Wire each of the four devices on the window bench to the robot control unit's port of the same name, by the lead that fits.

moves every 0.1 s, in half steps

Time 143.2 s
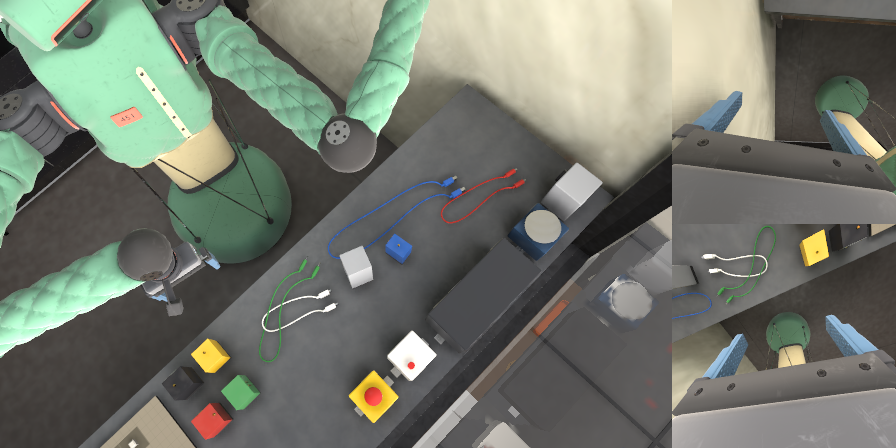C571 R402755307500600500417500445110e283723272 L534763484499600498417498445110e485727372

R497498500 L497496500
R496496501 L499494501
R497488503e507498499 L499488501e493500490
R497478503e507488499 L497480503e493490490
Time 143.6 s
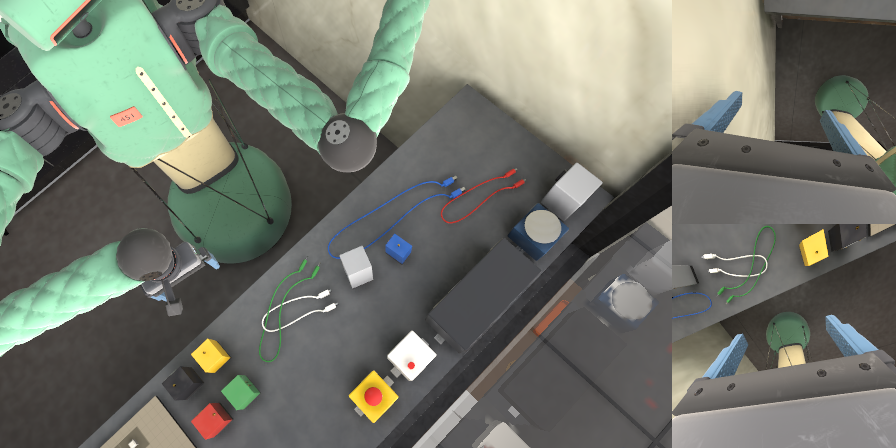C571 R402754307500600500417500445110e283722272 L534762484499600498417498445110e485727372

R499468501e507478499 L496470501e493480490
R496462501e506470497 L496460501e493474490
R496454501e506462497 L497452500e493466490
R497446500e507458499 L499444501e491460492
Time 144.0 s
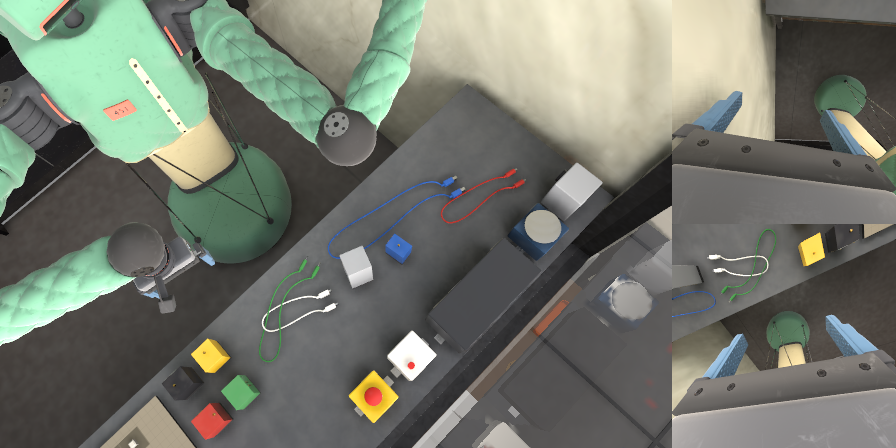C571 R402746307500600500417500445110e283715272 L534754484499600498417498445110e485719372

R499442501e508458500 L497442503e491460492
R499446501e508462500 L497446503e491466492
R497458500e507470499 L497458500e493472490
R497460500e506470497 L497458500e493472490
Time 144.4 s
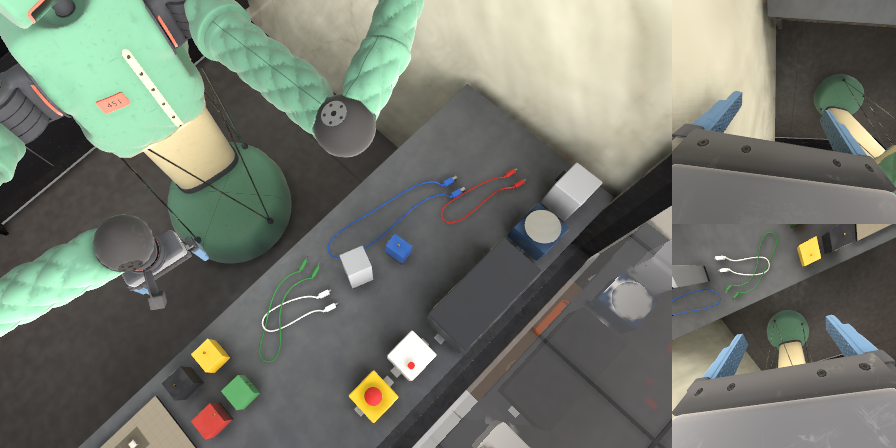C571 R402736307500600500417500445110e284706272 L534744484499600498417498445110e485710372

R497454500e506464497 L497454500e493466490
R497450503e507460499 L497450503e491464492
R497458503e507466499 L497458503e493470490
R497458503e507466499 L496456501e493470490
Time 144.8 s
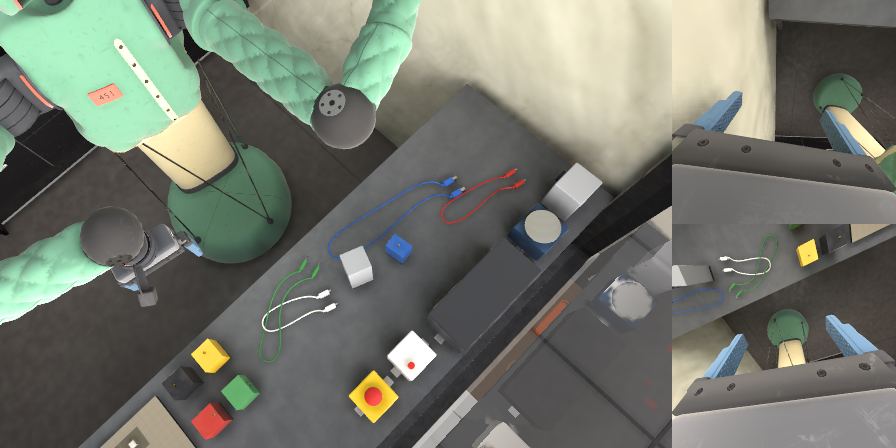C571 R402727307500600500417500445110e284697272 L534735484499600498417498445110e485701372

R496454501e506464497 L496454501e491466489
R496450501e507460499 L496450501e490462490
R497456500e507464499 L499456501e493468490
R497458500e507466499 L499456501e493470490
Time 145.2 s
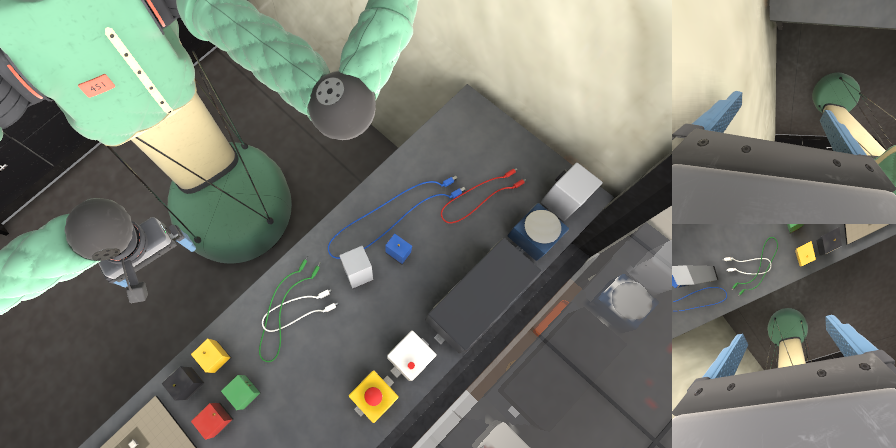C571 R402718307500600500417500445110e283687272 L534726484499600498417498445110e485692372

R497452500e507464499 L499452501e493468490
R497454503e507466499 L496454501e491468489
R497456503e507466499 L496454501e491468489
R497458503e507466499 L496456501e491468489
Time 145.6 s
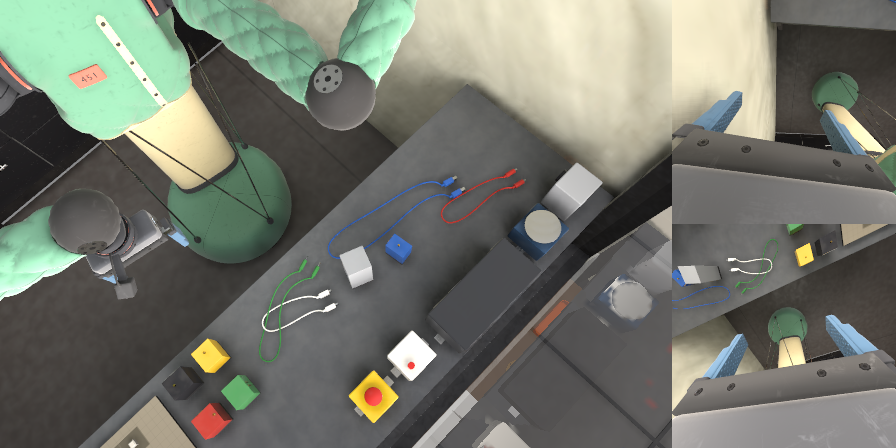C571 R402709307500600500417500445110e283679272 L534717484499600498417498445110e485683372

R496456501e507466499 L496456501e491470489
R496456501e507466499 L496456501e491470489
R497454500e507464499 L499454501e491468489
R496456501e507466499 L499456501e491470489
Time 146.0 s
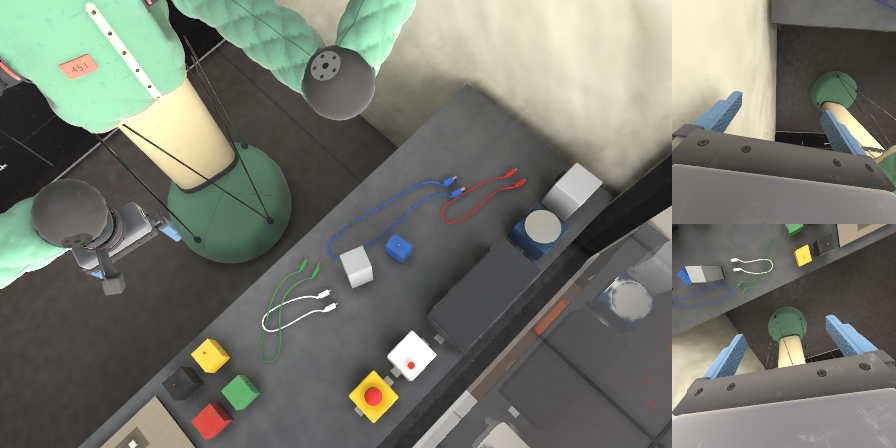C571 R402700307500600500417500445110e283670272 L534708484499600498417498445110e485674372

R497456503e507466499 L497456503e491470489
R497458503e508468497 L496456501e491470489
R497458500e508466497 L496456501e491468489
R497458500e506464497 L497458500e491468489
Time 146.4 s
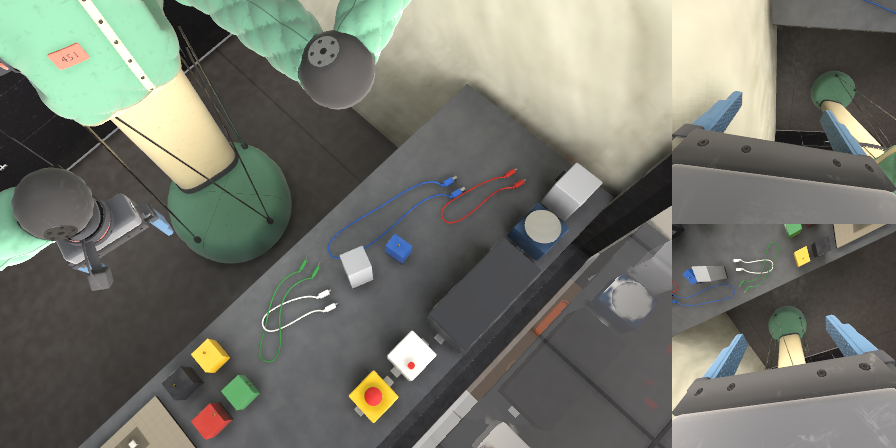C571 R402691307500600500417500445110e283661272 L534700484499600498417498445110e485665372

R496466501e506468497 L497466503e491474489
R497476503e507480499 L497474503e493484490
R497486503 L496484501
L497492500
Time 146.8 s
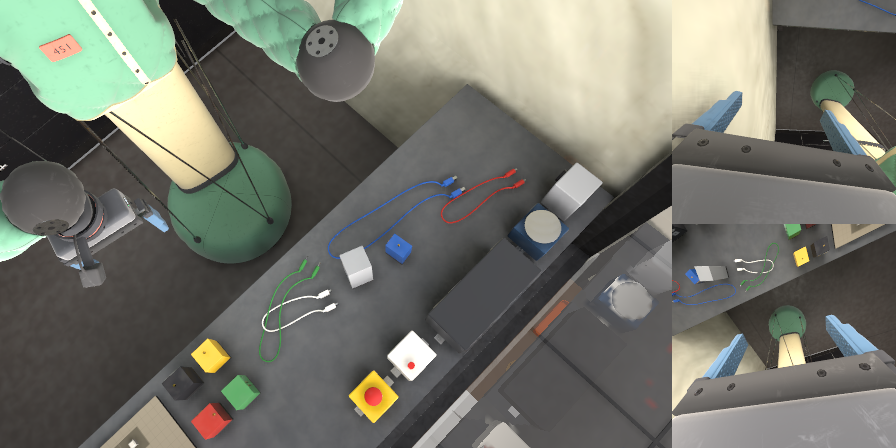C571 R402688307500600500417500445110e283655272 L534696484499600498417498445110e485660372

R497494500
hold
hold
hold
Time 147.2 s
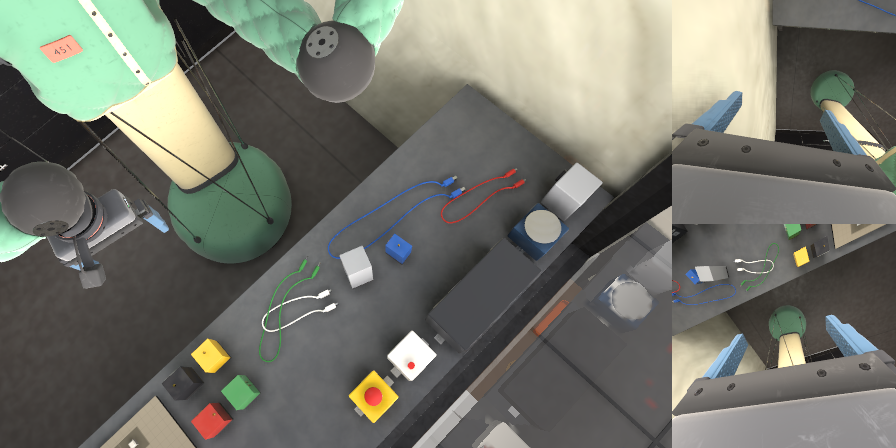C571 R402688307500600500417500445110e283655272 L534696484499600498417498445110e485660372

R504504513507508493480 L497492503510504501460
R513514521515516484500 L499488501523510503460
R524522529528526477500 L499484496540516505460
R532522536538534473500 L500478492551520508460
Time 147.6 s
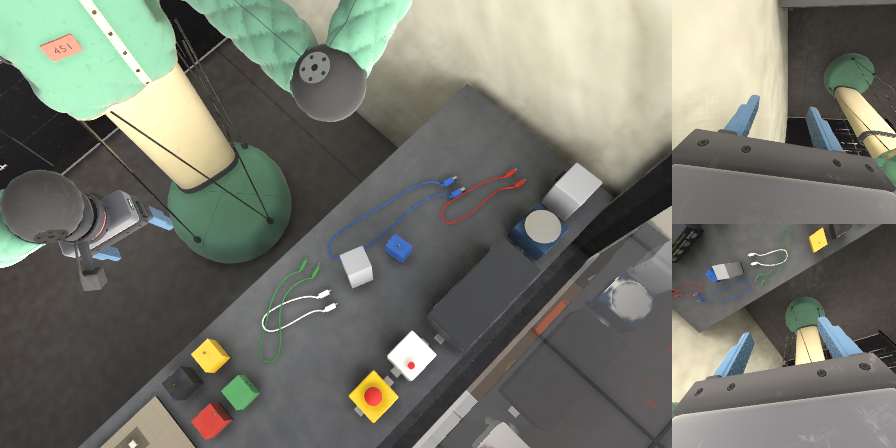C571 R407691312513598513411517458090e281661271 L534694483497598518412506452056e481668368

R537518542548542468500 L503472486561524509467
R539512543552544470500e473572496 L505468483565526511500
R539500546558546472500e473568499 L507468482567528512500
R540488545562546477500e475568500 L511470480568528511500
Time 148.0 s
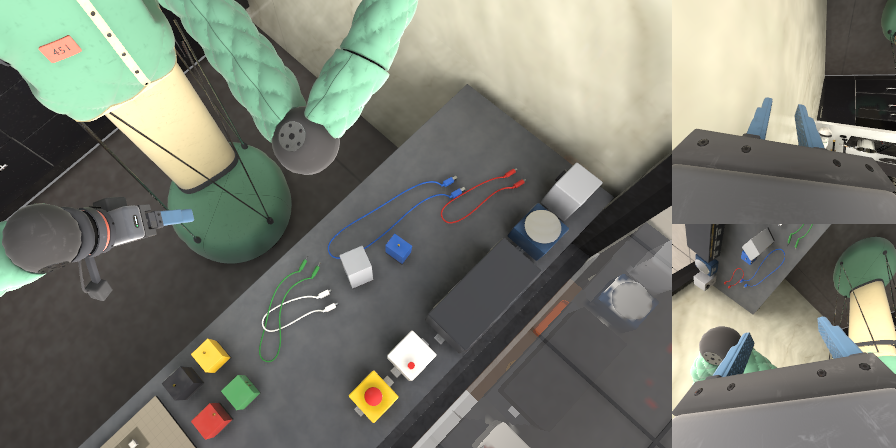C571 R415693320539583540410543499090e275674270 L536688479498580561404516475033e469694358

R536480538563546481500 L515472479568528511500
R534474531565546485500 L520474477569528512500
R533466521568544488500 L522474474571528511500
R530466515568540491500 L524478473569528509500
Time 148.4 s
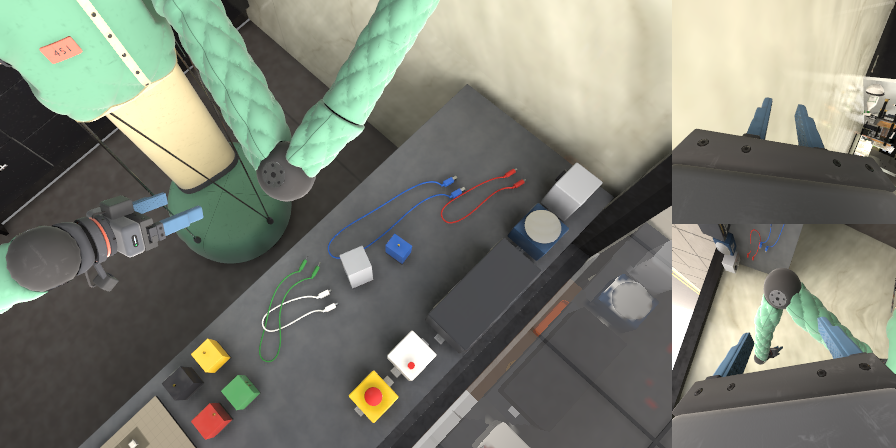C571 R422688325562555556422540547090e269685271 L540683473509542591401514503033e455725357

R527462507568538494500 L527480473568528508500e430650540
R525460503571536496500 L528482474568528508500e434648553
R524458495572536498500 L528484474569528506500e439650569
R522462488575534501500 L528486469572528506500
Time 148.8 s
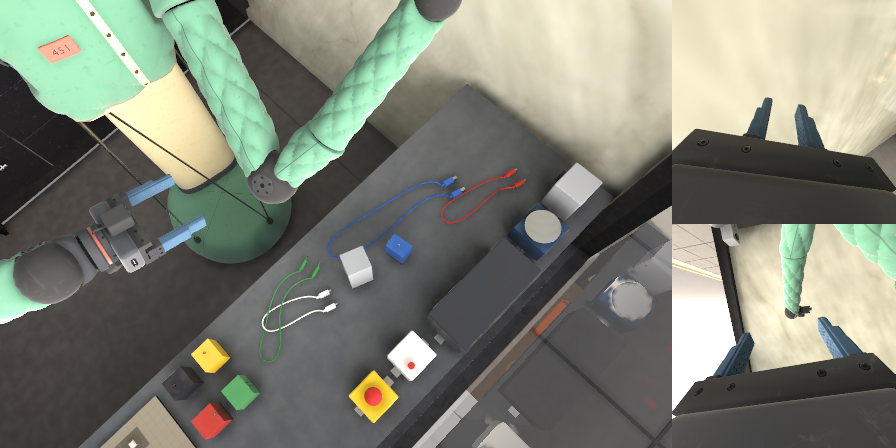C571 R427680324578525558439508579090e263694273 L545680466527495596404501527033e442755367

R520462480574530502500 L525486463569528506500
R520466474572528503500 L524492456569530506500
R519468469575526506500 L521498445571530508500
R517474466575524506500 L516502438568530508500
